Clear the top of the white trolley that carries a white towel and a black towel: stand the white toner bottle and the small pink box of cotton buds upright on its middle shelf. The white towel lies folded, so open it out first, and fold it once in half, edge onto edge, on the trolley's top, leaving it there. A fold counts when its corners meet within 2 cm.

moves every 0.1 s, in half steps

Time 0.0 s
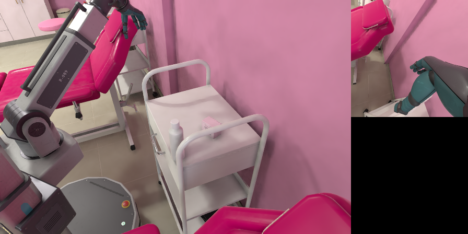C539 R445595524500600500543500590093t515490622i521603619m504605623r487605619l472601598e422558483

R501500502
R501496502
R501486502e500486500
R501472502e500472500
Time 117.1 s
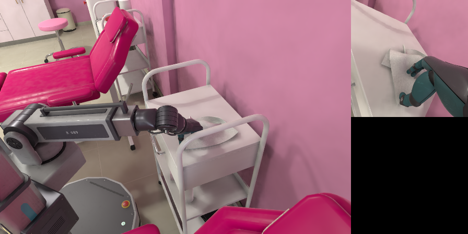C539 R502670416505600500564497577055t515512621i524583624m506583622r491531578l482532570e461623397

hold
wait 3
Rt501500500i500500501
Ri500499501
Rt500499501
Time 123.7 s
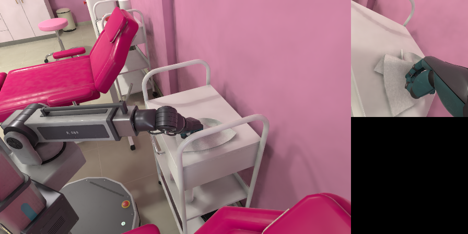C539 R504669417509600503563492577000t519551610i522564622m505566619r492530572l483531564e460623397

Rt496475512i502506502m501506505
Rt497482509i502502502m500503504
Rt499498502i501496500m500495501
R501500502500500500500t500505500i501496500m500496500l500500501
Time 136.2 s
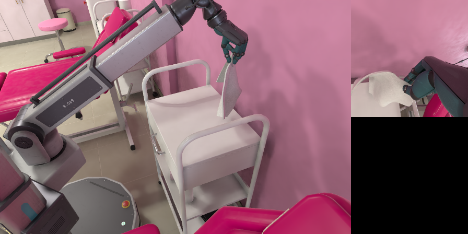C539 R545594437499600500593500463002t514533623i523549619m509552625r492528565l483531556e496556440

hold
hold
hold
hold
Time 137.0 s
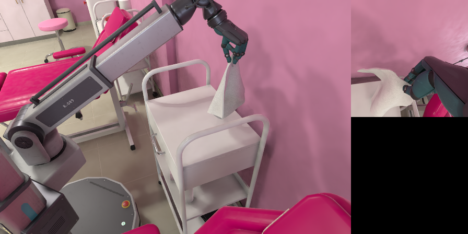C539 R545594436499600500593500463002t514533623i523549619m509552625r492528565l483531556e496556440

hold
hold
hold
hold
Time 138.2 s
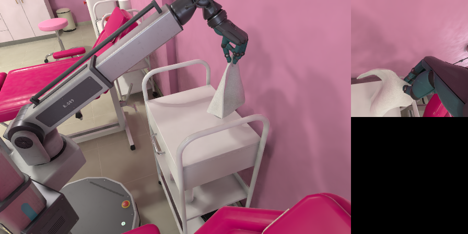C539 R545594436499600500593500463002t514533623i523549619m509552625r492528565l483531556e496556440

hold
hold
hold
hold
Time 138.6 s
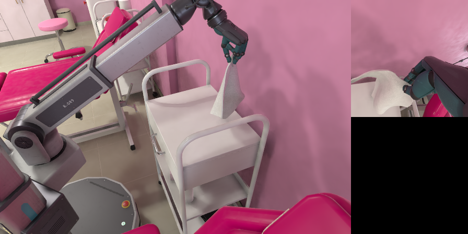C539 R545594436499600500593500463002t514533623i523549619m509552625r492528565l483531556e496556440

hold
hold
hold
hold
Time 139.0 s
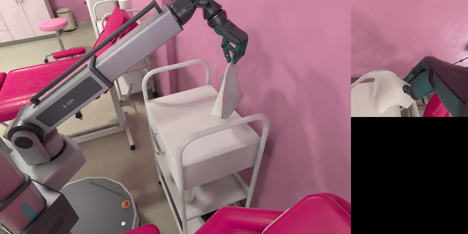C539 R545594436499600500593500463002t514533623i523549619m509552625r492528565l483531556e496556440

hold
hold
hold
hold
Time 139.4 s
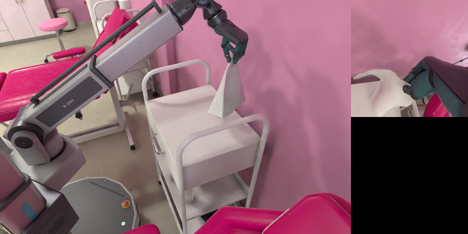C539 R545594436499600500593500463002t514533623i523549619m509552625r492528565l483531556e496556440

hold
hold
hold
hold
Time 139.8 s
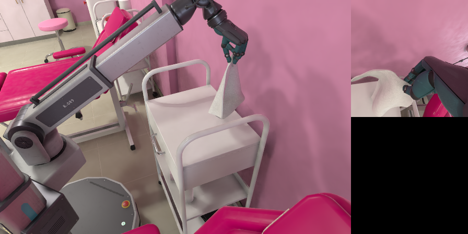C539 R545594436499600500593500463002t514533623i523549619m509552625r492528565l483531556e496556440

hold
hold
hold
hold
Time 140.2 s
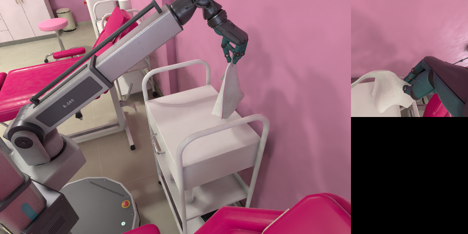C539 R545594436499600500593500463002t514533623i523549619m509552625r492528565l483531556e496556440

hold
hold
hold
hold
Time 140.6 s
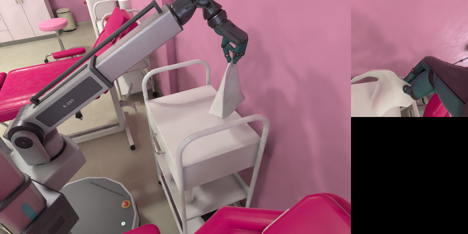C539 R545594436499600500593500463002t514533623i523549619m509552625r492528565l483531556e496556440

hold
hold
hold
hold
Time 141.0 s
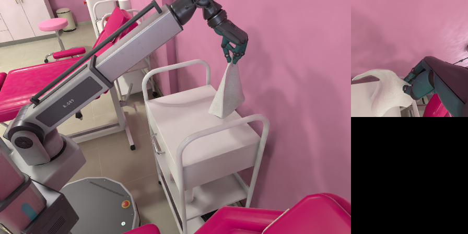C539 R545594436499600500593500463002t514533623i523549619m509552625r492528565l483531556e496556440

hold
hold
hold
hold
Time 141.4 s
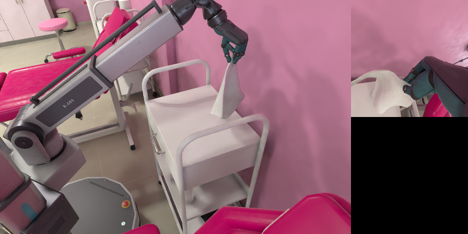C539 R545594436499600500593500463002t514533623i523549619m509552625r492528565l483531556e496556440

hold
hold
hold
hold
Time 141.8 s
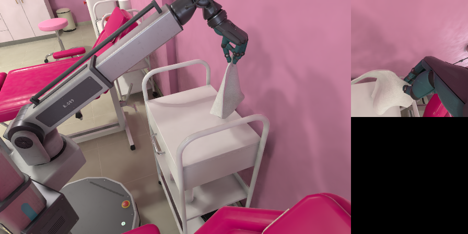C539 R545594436499600500593500463002t514533623i523549619m509552625r492528565l483531556e496556440

hold
hold
hold
hold
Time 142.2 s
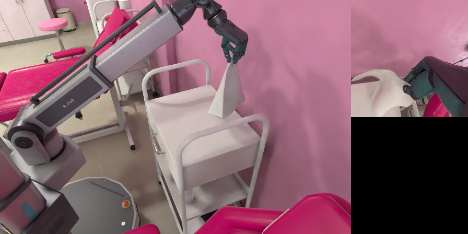C539 R545594436499600500593500463002t514533623i523549619m509552625r492528565l483531556e496556440

hold
hold
hold
hold
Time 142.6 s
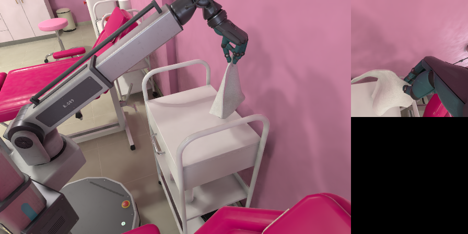C539 R545594436499600500593500463002t514533623i523549619m509552625r492528565l483531556e496556440

hold
hold
hold
hold
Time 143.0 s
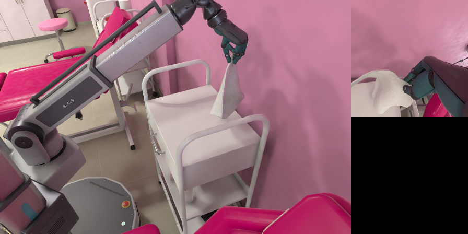C539 R545594436499600500593500463002t514533623i523549619m509552625r492528565l483531556e496556440

hold
hold
hold
hold
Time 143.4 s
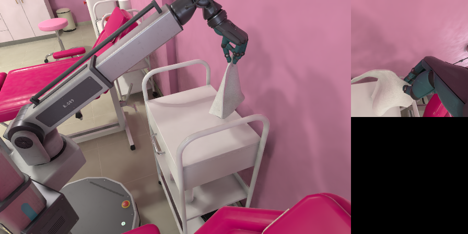C539 R545594436499600500593500463002t514533623i523549619m509552625r492528565l483531556e496556440

hold
hold
hold
hold
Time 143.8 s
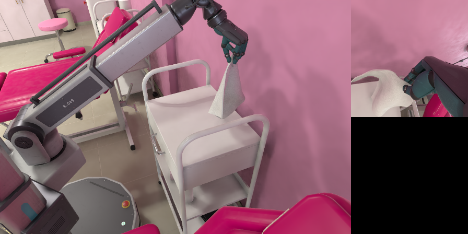C539 R545594436499600500593500463002t514533623i523549619m509552625r492528565l483531556e496556440

R476498499500492500500
R447498496498484501500
R420496491499476503500
R405496490499472503500
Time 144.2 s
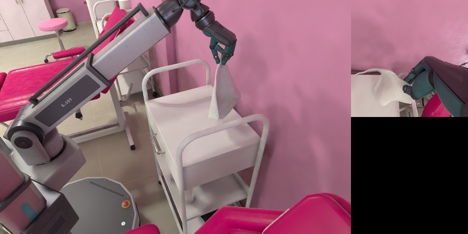C539 R532594435499600499597501475002t514533623i523549619m509551625r492528565l483531556e486556437

R395494490501470504500
R393494487501468504500
R393494487501468504500
R391496488502468506500
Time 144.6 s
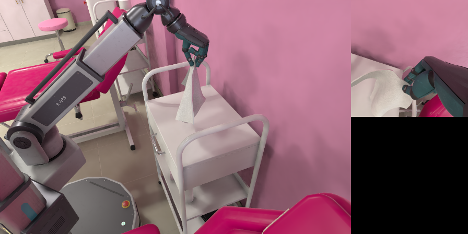C539 R509593432497600499600503498002t515533623i523549619m509551625r492528565l483531556e465556428

R393496487504470507500
R394496484506470506500
R396498484510468508500
R398500483515470509500
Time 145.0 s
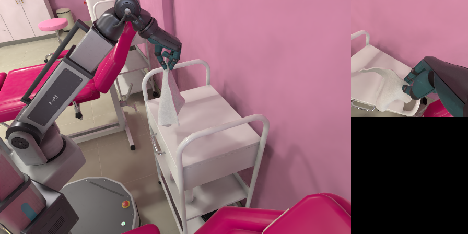C539 R486592428493600504598506521002t515533623i523549619m509551625r492528565l483531556e446557419

R401500481520472508500
R403502480520472508500
R406510481519472511500
R412522483517474515500
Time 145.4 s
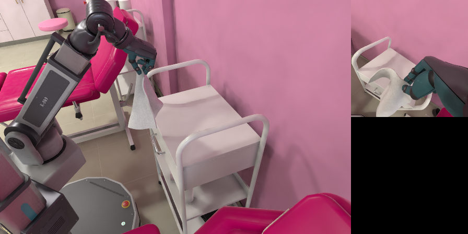C539 R465594425486598516591506541002t516533623i523549619m508551625r492528565l483531556e432560406

R443550490499480520500
R473578496481486522500
R493590504471490521500
R502590506467494519500
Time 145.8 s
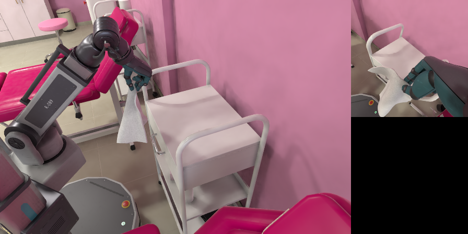C539 R459610423471596501585525547002t516532623i523549619m508550624r492528565l483531556e431570407

R504592507465494520500
R506594506467496519500
R509602506470500520500
R510608508474504522500
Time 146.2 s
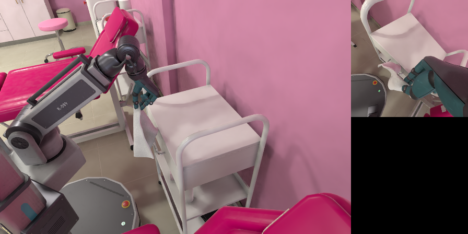C539 R459632423456587480578548540002t516532623i522548619m508550624r492528565l483531556e439584417

R512608507482508524500
R513606506487512523500
R523602509491512515500
R535592513496512508500
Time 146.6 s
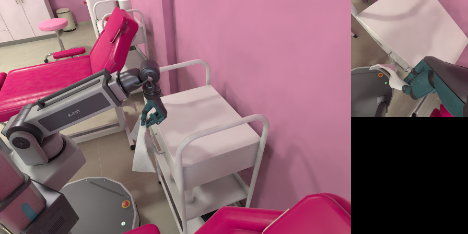C539 R463654425441577477572563529002t515532624i522548619m508550624r492528565l483531556e449603423

R551566519501508494500
R564542525507504481500
R570524530509500473500
R574514533510500472500
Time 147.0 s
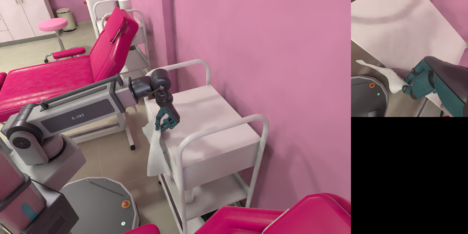C539 R477664430450585481579553529002t515532623i522548619m508550624r492528565l483531556e456611425

R580506534512500471500
R581500533512500468500
R582498534512498468500
R581498535512498471500
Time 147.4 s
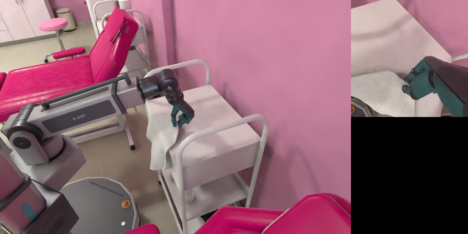C539 R495665437469594488588534533002t516532623i522548619m508550624r492528565l483531556e462613427

R580498538512494471500
R580498541511490473500
R580496545512484475500
R578496549512478478500
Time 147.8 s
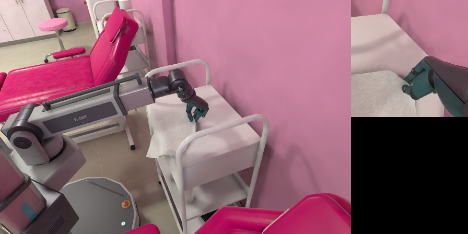C539 R512665446486599493589516543002t516532623i523549619m508550624r492528565l483531556e471615430

R572496551510472482500
R568496553509470485500
R561496556510468486500
R550496558508466490500
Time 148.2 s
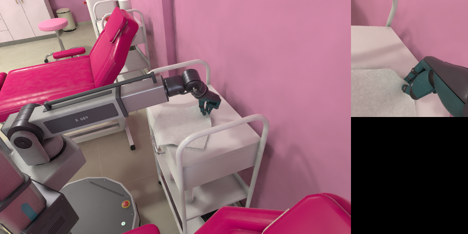C539 R526666457496600497578505563002t517533623i523549619m508550624r492528565l483531556e483617434

R535496561506466491500
R525496563506466494500
R514496565503464498500
R508498567502464499500
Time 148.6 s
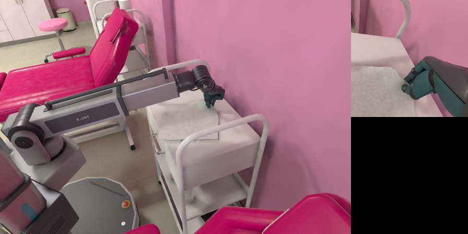C539 R531665468499600499561502579002t517533623i523549619m508550624r492528565l483531556e493617441

R505500566502466499500
R506500563502468499500
R505500552502474499500
R503500537500480500500
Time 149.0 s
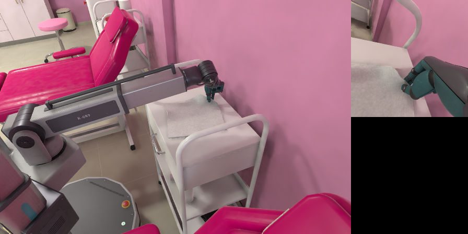C539 R532665481500600499542501591002t518533623i523549619m508550624r492528565l483531556e500617450

R500500522
R501500509501496502500
hold
hold
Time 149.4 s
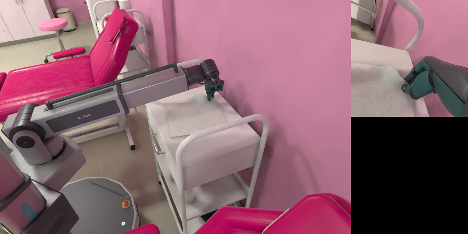C539 R532665484499600499537501593002t518533623i523549619m508550624r492528565l483531556e502617452

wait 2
R499502498
R498506497
R496508493
R493508490
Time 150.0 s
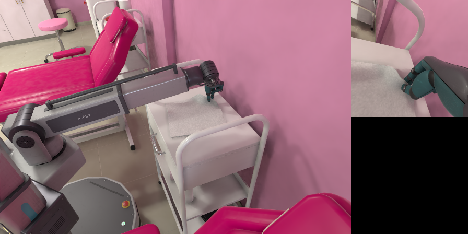C539 R532666483499600499537501593002t518533623i523549619m508550624r492528565l483531556e501618450

R491508487
R493506486
R494504487
R495504492
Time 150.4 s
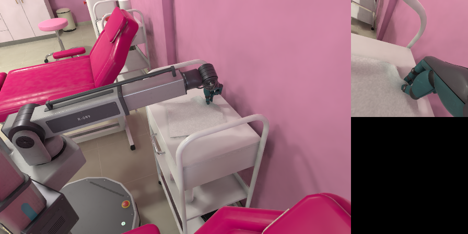C539 R530668480499600500537501593002t518533623i523549619m508550624r492528565l483531556e499619448

hold
hold
hold
R499506503497502495500
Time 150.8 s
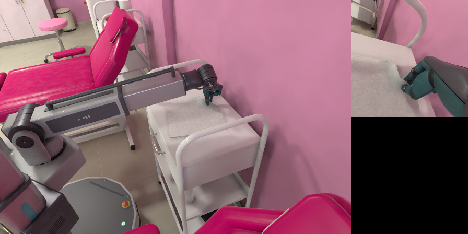C539 R530668479500600499537501593002t518533623i523549619m508550624r492528565l483531556e499620447

R498512504491504489500
R496512505490504488500
R496512505491504489500
R498510504
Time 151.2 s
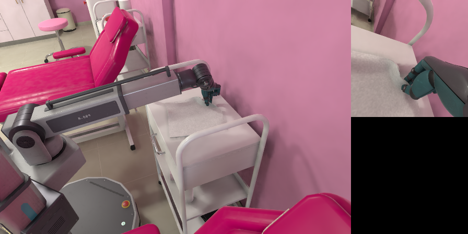C539 R530670479508599493540504592002t518533623i523550620m508549624r492528565l483531556e494620450

hold
hold
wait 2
R501508502498500501500t499519493i499495498m498493496r500501499l500500502
R501510502496500501500t498501498i502512503m500511501r500501505l501499505
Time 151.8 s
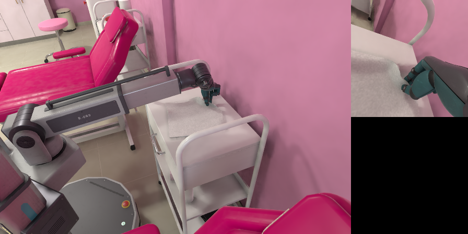C539 R530670479508599491540505592002t518533623i523551620m508549624r492529565l483531557e494620451

R503510505494500502500t497481500i503531504m500532501r500501506l500499509
R504508507t497473499i502534503m499537500r499502511l499501512
R507508510t498469499i499531500m498531499r499502508
R508510512498500501500i497526497m497526496r499502506
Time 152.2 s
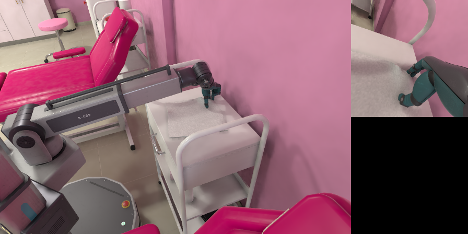C539 R530670480507599490540506591063t515506622i524584624m506584623r491531577l482532568e495620453

R509510513t500495499i497520496m497518496r500501502
R509508513t500502500i498514497m498513497l500501502
R509506513i500506498
R510506512i501501500m501496502
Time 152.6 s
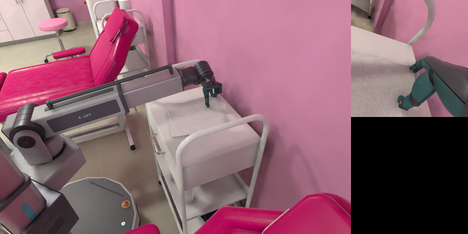C539 R532670483507599490540507591079t515505622i521600620m504600620r491532578l482532570e497620455

R510504512i502505498m502494503
R512504514t501508500i502498501m502490503r500499498l501500499
R510506515t501515500i501493502m501488502r500499496l501499496
R510506515t501517499i501490503m500489501l502499496
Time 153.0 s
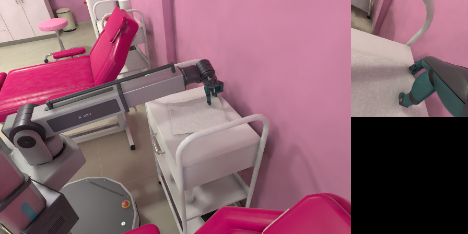C539 R534670486507599490540506591062t516515622i523596621m506588623r491531576l482532568e499620457

R510506512t500493500i501500500m500499500r500500501l500500502
R510504512t499488500i501500500
R508486509i500499500
R504464507498502501500i500496501
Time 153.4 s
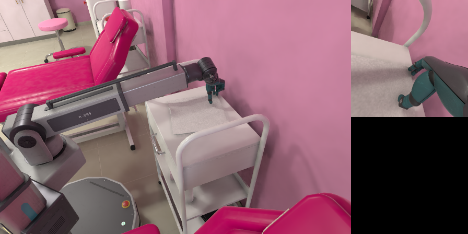C539 R536669487507599489540507591069t515507622i524594622m506588623r491531578l482532570e501619459

R497450499500508500500i500497500
R487450492501516502500i500495501m500499500
R480468480503524501500i500498500m500501500
R474488472503532501500
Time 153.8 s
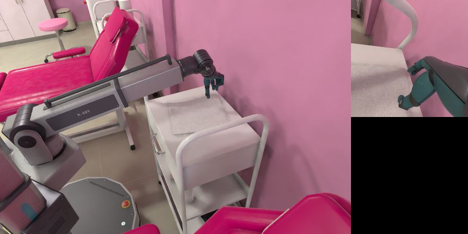C539 R533659484505599490553506585068t515506622i524589623m506589623r491531578l482532570e496611458

R470496469503534501500m500501500
R470496469504536499500
R470496469504536499500
R470496469503534501500
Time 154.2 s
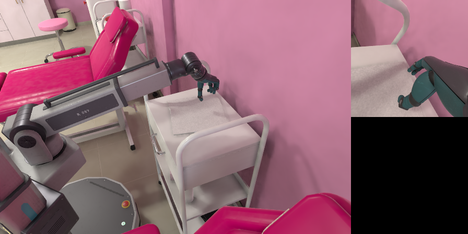C539 R526658477503600492573503568068t515506622i524589622m506589623r491531578l482532570e485611454

R470498469503534501500
R470498469504534499500
R470498469503534501500
R472498468503534501500
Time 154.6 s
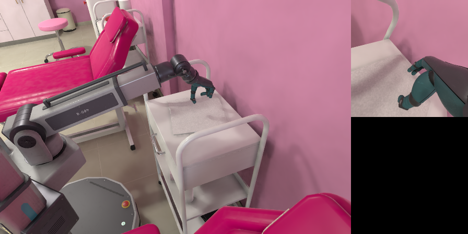C539 R521658471501600495587501550068t515506622i524589622m506589623r491531578l482532570e474611450

R472498468503534501500
R470496469503534501500
R472496473503532501500
R475498476503530501500
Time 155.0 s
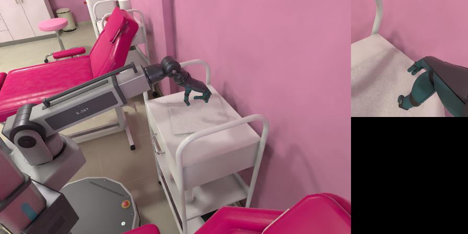C539 R514657464500600498597500524068t515506622i524589622m506589623r491531578l482532570e465611448

R481500482503522501500
R487500487501516502500
hold
R500500500
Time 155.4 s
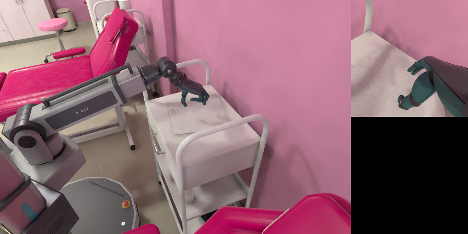C539 R511657461499600500599501514068t515506622i524589622m506589623r491531578l482532570e461611447

R500500500500500500500
hold
R499500503500502500500
R501502504500508500500
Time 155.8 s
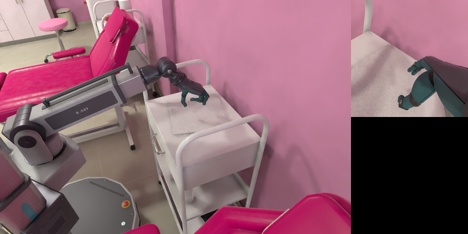C539 R511657461500600500599500513068t515506622i524589622m506589623r491531578l482532570e461611447

R502502503500516500500
R502504503500526500500
R502504503498532501500
R502506506497534499500
